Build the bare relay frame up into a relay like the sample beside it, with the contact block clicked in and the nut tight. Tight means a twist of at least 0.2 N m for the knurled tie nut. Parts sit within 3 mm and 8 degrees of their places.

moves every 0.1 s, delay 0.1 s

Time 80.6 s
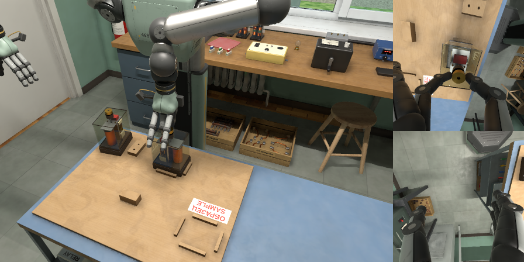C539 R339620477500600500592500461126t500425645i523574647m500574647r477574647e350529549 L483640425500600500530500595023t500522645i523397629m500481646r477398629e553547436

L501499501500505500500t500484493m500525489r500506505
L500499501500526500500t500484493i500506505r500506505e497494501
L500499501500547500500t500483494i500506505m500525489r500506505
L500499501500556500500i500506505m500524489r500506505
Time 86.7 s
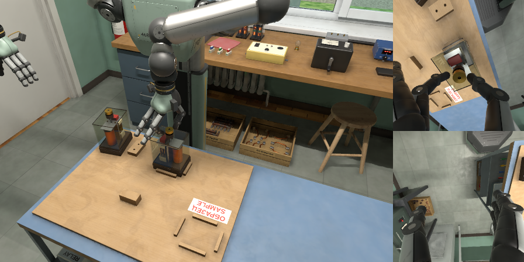C539 R339620477500600500592500461126t500425645i523574647m500574647r477574647e350529549 L483640424500600500567500574033t500526644i523397629m500476646r477397629e553547435

L501500501500465500500
L501499501499488500500
hold
hold
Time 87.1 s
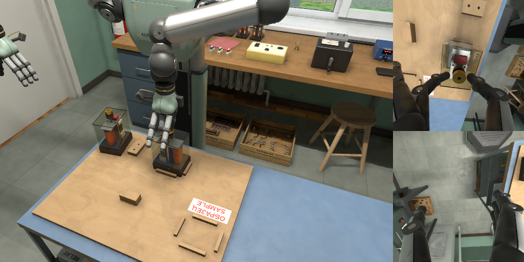C539 R339620477500600500592500461126t500425645i523574647m500574647r477574647e350529549 L483640425500600500530500595033t500526644i523397629m500476646r477397629e553547436

L501499501500500500500t500499500m500501500
L501499501500499500500t500496500m500505500
Lt500492500m500508500
Lt500496500m500504500
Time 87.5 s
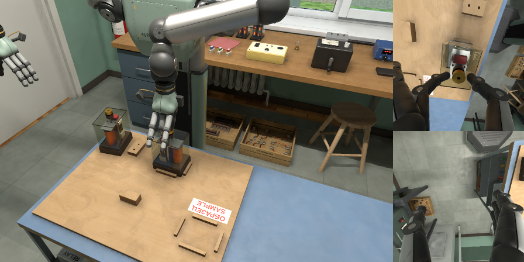C539 R339620476500600500592500461126t500425645i523574647m500574647r477574647e350529549 L483640425500600500530500596028t500524644i523397629m500478646r477397629e553547436

L501500501500501500500t500496499i500502502m500506498r500501501
L501500501500505500500t500491497i500506505m500515494r500504503
L501500500500525500500t500484494i500506505m500524489r500507506e498496501
L501500501500547500500t500484494i500506505r500506505
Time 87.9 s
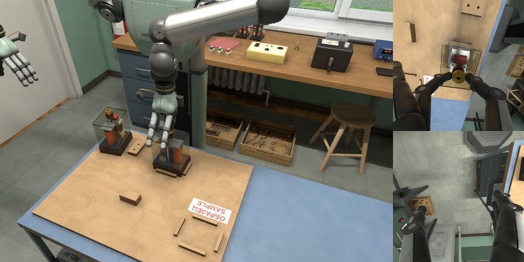C539 R339620477500600500592500461126t500425645i523574647m500574647r477574647e350529549 L483640425501600500537500593021t500521644i523401632m500482646r477400632e553546436

L500499501500558500500t500483494i500506505m500524490r500506505e497493502
L501499501500559500500t500483493i500507505r500506505
L501499501500559500500i500507505r500506504e498493502
L501500500500559500500
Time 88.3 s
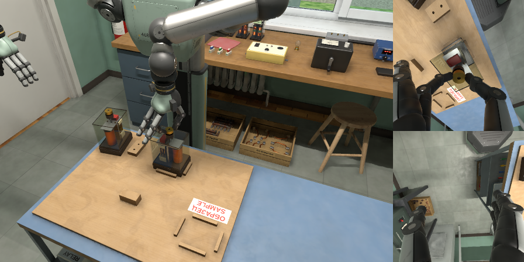C539 R339620477500600500592500461126t500425645i523574647m500574647r477574647e350529549 L483640425500600500594500533020t500521644i523409638m500483646r477407638e552543437

L501499500500559500500i500505503r500504502e497493503
L501499500500558500500r500505503
L500500500500559500500r500506503e496493502
L500500500500559500500i500503501r500506503
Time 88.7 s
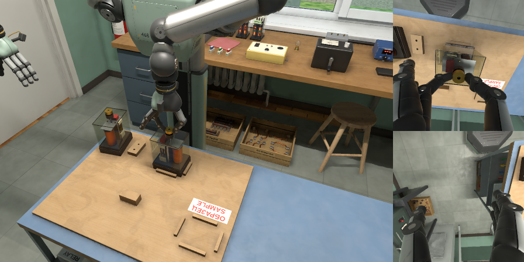C539 R339620477500600500592500461126t500425645i523574647m500574647r477574647e350529549 L484640425500600500585500447020t500520644i523414642m500483646r477414641e551540438

L500499501500559500500
L500499501500560500500i500504502r500505502e499502499
L500500501500559500500i500505502
L500500501500560500500
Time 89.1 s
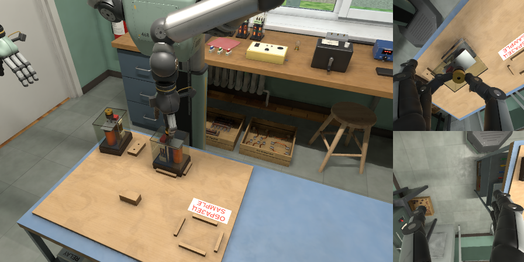C539 R340620476500600500592500461126t500425645i523574647m500574647r477574647e350529549 L484640425500600500512500401020t500520644i523418643m500483646r477420644e551540438

L499499501500559500500
L499499501500559500500e499503498
L499500501500559501500
L500500501500559501500
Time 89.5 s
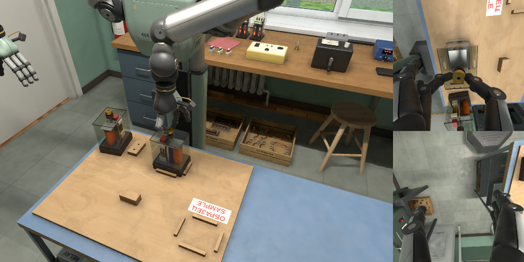C539 R340620476500600500592500461126t500425645i523574647m500574647r477574647e350529549 L484641425500600500430500429020t500520644i523422645m500483646r477421644e551540438

L500499501500559500500
L499499501500559500500e498502498
L500499501500558500500
L500499501500560501500
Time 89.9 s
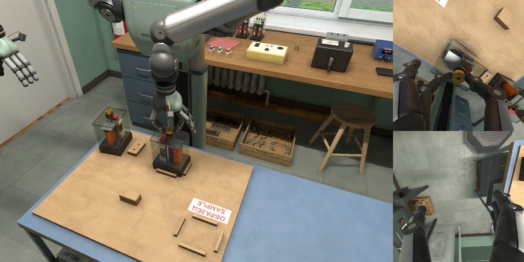C539 R339620477500600500592500461126t500425645i523574647m500574647r477574647e350529549 L484641424500600500400500509020t500520644i523422645m500482646r477421644e551540438

L500499501500560501500e500501499
L500499501500559501500
L500500501500559500500
L501499502499556500500
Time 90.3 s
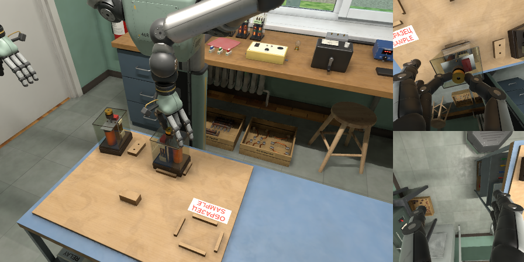C539 R340619477500600500592500461126t500425645i523574647m500574647r477574647e350529549 L483641424500600500446500584020t500520644i523422645m500482646r477421644e550539439

L501499501500534500500
L501499501500511500500
hold
hold
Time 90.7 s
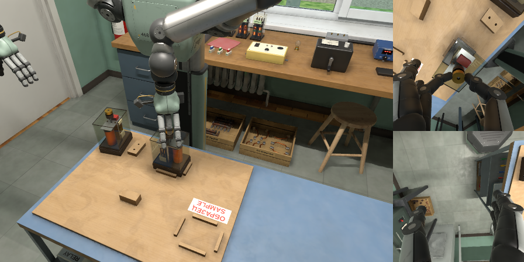C539 R339620477500600500592500461126t500425645i523574647m500574647r477574647e350529549 L483641425500600500484501599020t500520644i523422645m500482646r477421644e550538439

Lt500492497m500513495
L501500501500501500500t500499500m500501500
Lt500501500m500499500
L500500501501496500500
L501500501501476500500t500501500
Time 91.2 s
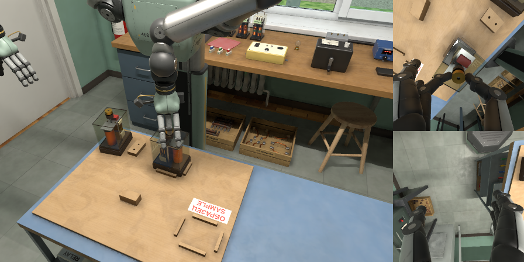C539 R339620477500600500592500461126t500425645i523574647m500574647r477574647e350529549 L483641425500600500484500599024t500522644i523422645m500480646r477421644e550538439

L502499501500456501500m500500499
L502499501499447500500t500504500m500497500
L501500502500445500500e500506497
L501499501500445500500t500502500i500498499r500498499
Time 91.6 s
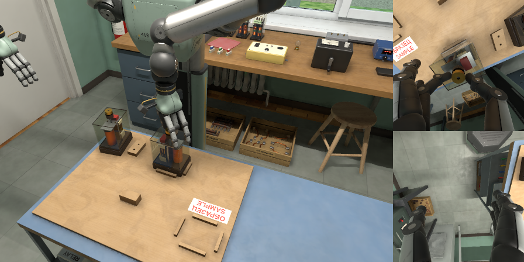C539 R340620476500600500592500461126t500425645i523574647m500574647r477574647e350529549 L484641425500600500428500569028t500524644i523422645m500478646r477421644e552541438

L501499501500444500500t500501500i500488494m500498500r500488494
L500500501500445500500t500501500i500483490m500498500r500486492e500506497
L500500500500445500500i500484490r500487492
L501499500499445500500i500488491r500488491
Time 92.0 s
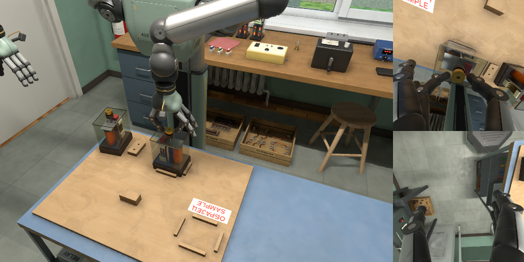C539 R339620477500600500592500461126t500425645i523574647m500574647r477574647e350529549 L483641425500600500400500492032t500525644i523409638m500476646r477410639e552544437

L501499501499446500500i500492494r500490493e501506497
L501500502500445500500i500495496r500493494
L501500501500446500500e499504497
L500500501500445500500t500501500r500498498e497497500
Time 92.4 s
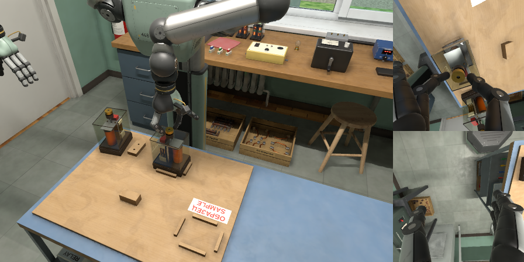C539 R339619477500600500592500461126t500425645i523574647m500574647r477574647e350529549 L484641425500600500439500421033t500526644i523398630m500475646r477399630e553547436

L500499501500445501500i500499499e497494502
L501499501500446500500i500498498
L501499501500445500500
L501500501500446500500e499504498
